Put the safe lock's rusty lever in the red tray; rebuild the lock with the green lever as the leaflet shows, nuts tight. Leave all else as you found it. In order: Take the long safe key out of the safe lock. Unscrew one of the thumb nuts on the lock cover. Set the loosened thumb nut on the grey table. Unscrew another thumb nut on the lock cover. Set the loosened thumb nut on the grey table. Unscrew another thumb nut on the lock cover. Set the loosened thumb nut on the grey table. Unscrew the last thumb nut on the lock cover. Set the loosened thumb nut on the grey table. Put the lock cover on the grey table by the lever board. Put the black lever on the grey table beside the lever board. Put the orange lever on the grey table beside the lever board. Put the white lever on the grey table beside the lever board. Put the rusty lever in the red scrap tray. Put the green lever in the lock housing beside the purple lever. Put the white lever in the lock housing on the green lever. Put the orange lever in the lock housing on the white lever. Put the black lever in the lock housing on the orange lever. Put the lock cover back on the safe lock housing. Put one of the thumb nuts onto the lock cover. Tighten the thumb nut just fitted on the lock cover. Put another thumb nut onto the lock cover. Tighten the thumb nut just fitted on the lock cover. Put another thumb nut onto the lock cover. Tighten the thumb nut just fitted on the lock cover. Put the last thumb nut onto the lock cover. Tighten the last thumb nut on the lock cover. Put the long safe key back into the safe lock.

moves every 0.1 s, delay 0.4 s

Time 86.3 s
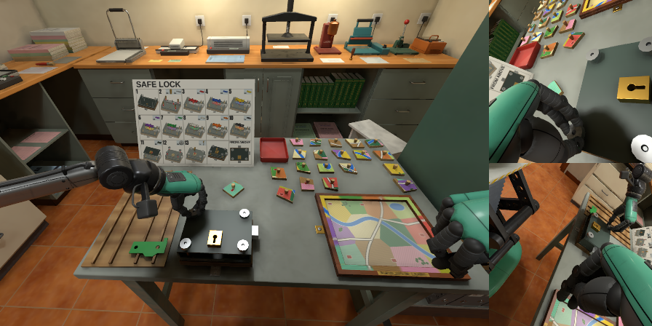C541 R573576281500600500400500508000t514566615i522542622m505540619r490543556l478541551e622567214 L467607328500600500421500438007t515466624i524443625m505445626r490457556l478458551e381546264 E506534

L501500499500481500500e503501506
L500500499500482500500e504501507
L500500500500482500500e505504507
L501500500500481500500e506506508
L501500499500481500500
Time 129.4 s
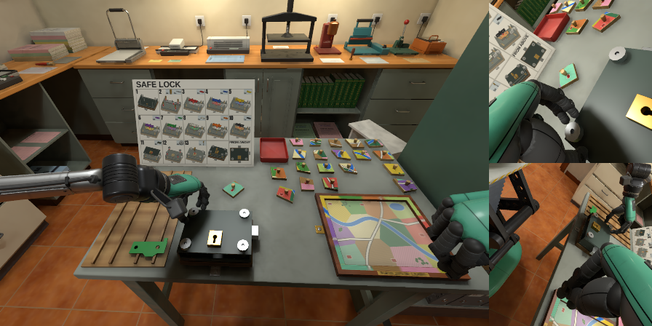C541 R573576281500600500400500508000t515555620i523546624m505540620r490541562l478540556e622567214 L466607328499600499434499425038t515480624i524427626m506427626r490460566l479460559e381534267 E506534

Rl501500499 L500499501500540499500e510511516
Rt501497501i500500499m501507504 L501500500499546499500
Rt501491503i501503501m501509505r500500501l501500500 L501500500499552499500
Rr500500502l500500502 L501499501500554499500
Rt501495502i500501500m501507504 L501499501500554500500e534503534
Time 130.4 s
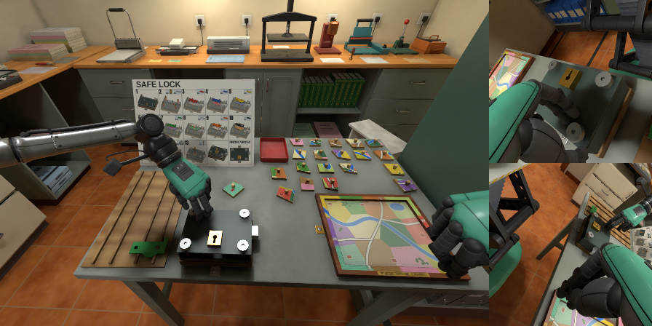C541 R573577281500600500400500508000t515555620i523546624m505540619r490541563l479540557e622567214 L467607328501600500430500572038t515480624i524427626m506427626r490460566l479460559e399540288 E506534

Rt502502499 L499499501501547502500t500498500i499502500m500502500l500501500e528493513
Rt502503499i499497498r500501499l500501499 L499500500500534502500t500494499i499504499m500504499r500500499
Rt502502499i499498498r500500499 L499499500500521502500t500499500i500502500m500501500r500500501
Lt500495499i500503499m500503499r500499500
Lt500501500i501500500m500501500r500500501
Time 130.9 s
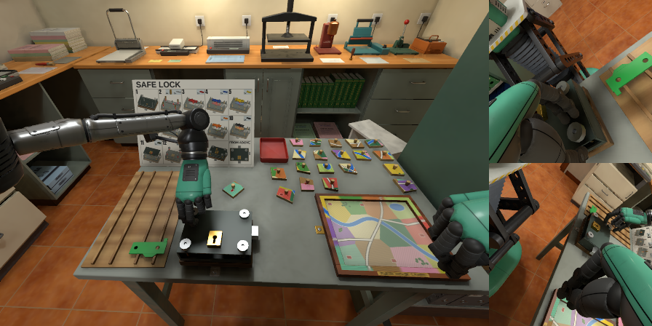C541 R573577281500600500400500508000t514555620i522546624m505540619r490541560l478540555e622567214 L467607328502600500517500599037t515479624i524427626m506427626r490460566l479461559e416537299 E506534

Rt502503499 L500500500501500500500m500501500
L500500500t500498500i500504500m500504500
Rl501500499 Lm500505500
Rt502502500i500498499 Li500504500m500505500
Rt502501500 Lt500497500i500504500m500505500
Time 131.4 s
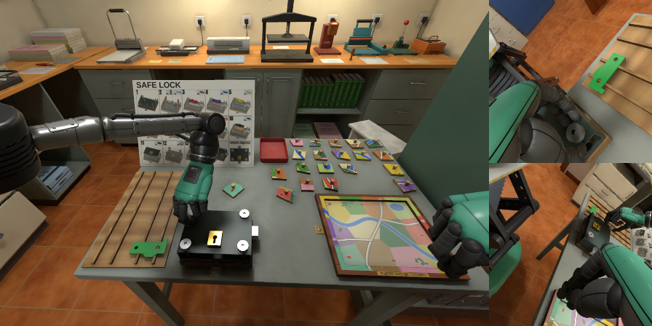C541 R573577281500600500400500508000t514555620i522546624m505540619r490541560l478541554e622567214 L467607328500600500535500594031t515476624i524430625m506430625r490460566l479461559e419537300 E506534

Rt502500500i500499499m501506504 Li500504500m500505500
Rt501493502i500502500m501508505r500500501l500499501 Lt500497500i500504500m500501500
Rr500500502l500499503 Lt500497500i500499500
Rt501498501i500500499m501507504 Lt500499500i499501500m500503499
Rt502503499i499498498m501505503l500500501 Lt500494499i499504499m500505498r500499498l500499499
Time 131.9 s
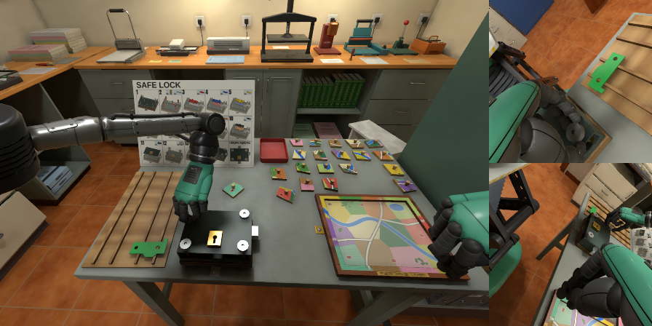C541 R573577281500600500400500508000t515555620i523546624m505540619r490541559l479541553e622567214 L467607328501600500535500594021t515472624i524436625m506437626r490460566l479461559e419537300 E506534

Rt502502500r500500499l500501499 Lt501490497i499507498m499508497r500500497l501500497
Rt501499501i500500499m501506504 L500500500500497500500t501489497r500500497l501499497
L500499500500489500500t501489497i499507498m500508497r500500497
Rt501497502i500501500m501507505 L500499500500480500500t501489497r500500497l500500498
Rt501494502i500502500m501508505r500500501l501499501 L499499500500470500500r500500497l500500498e486501494
Rt501493503i500503501m501509505r500499502l501499502 L500499500500464500500r500500497l500500498e482501492
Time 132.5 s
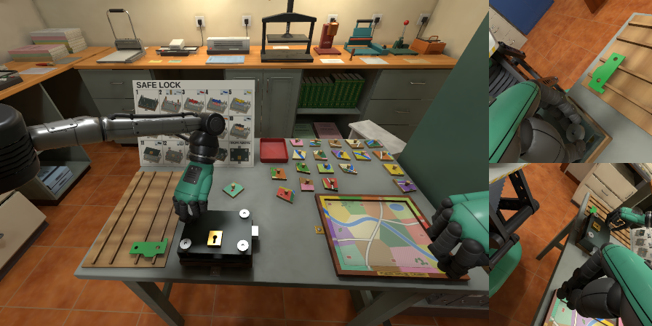C541 R573577281500600500400500508000t514554620i523546624m505540619r490541561l478540555e622567214 L467607328500600500535500594018t515470624i524438625m506438625r490460564l479461557e419537300 E506534

Rt501494502i500502500m501508505r500499503 L500499500500462500500e478501489
Rt501499501i500499499m501507504r500500501l500500501 L500499500500462499500r500499497l500499498e475502487
Rt502500500m501506504r500501499l500500499 L500499500500462499500e473501484
Rt501498501i500500499m501507504 L500499500500462500500e473500482
Rt501492503i500503501m501509505l500500499 L500499500500461500500m499507498r499499499l500499499e473499480
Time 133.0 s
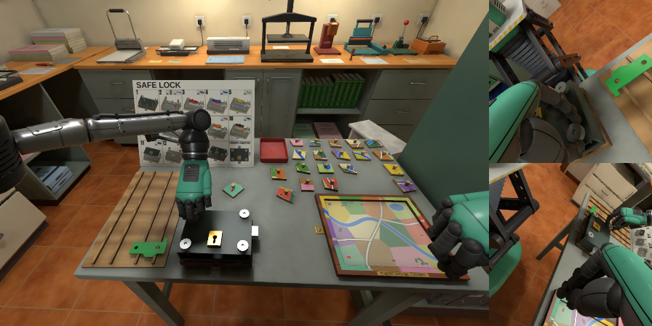C541 R573577281500600500400500508000t514554621i523547624m505540619r490541562l479540556e622567214 L467607328500600500488500599017t515470624i524438625m507439625r491460560l479460554e411538296 E506534

Rr500499501l500500501 L500500500500461499500e472499478
Rt501495502i500501500m501508505r500499502l500500502 L499500499500462499500e473498476
Rt501499500i499498499m501506504r500500501l500500501 L499500499500462500500t502488497r500499499
Rr499501499l500500499 L500500500500462500500
Rt501499501i500499499 L500500500500462499500
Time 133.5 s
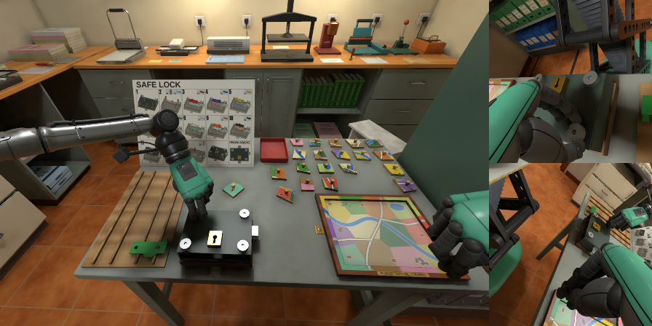C541 R573577281500600500400500508000t515554621i523547624m505540619r490541562l479540556e622567214 L467607328499600500426499568017t515471624i524438625m507439625r490459557l479459552e397538287 E506534

Rt502501500i500499499m501506504r500500498 L499500500501462500500
Rt501499501i500500499m501507504l500501499 L499500499501462500500e484493478
Rt501492503i500503501m501509505r500499500l501500500 L499500499500462500500
Rr500500502l501500501 L499500499500463500500
Rt501495502i500501500m501508505l500499502 L500500498500464500500
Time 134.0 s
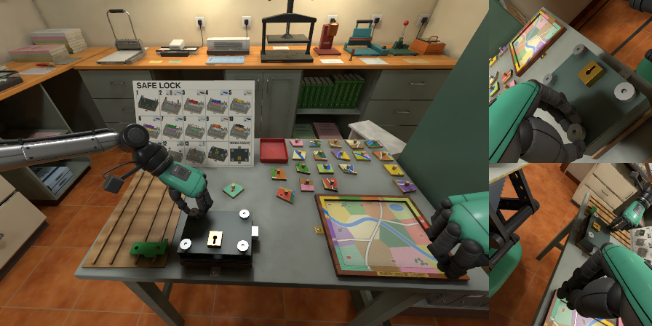C541 R573577281500600500400500508000t515554621i523546624m505540619r490541562l478540556e622567214 L467607329500600500400500505017t515471624i524438625m506439626r490458556l478458551e386537274 E506534

Rt501499500i500499499m501506504r500500501l500500501 L500500498500463500500
Rr500500499l500500499 L500501499500462501500
Rt501496502i500501500m501508505 L500501499500462501500
L500500499500462501500
Rt501496502r500500501l500500501 L500500500500462501500
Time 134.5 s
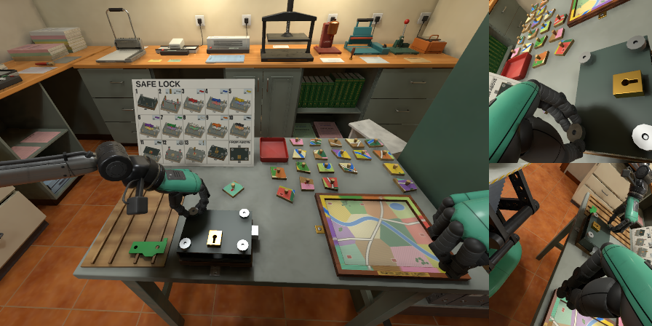C541 R573576281500600500400500508000t514554621i523547624m505540619r490541563l479539557e622567214 L467607328500600500419500441017t515470624i524438625m506439626r490458556l478458551e381535266 E506534

Rt501495502 L501500500500461501500
L501500499500461501500
Rr500500501 L501500499500462501500
L501501499500462501500
L501500500500461501500
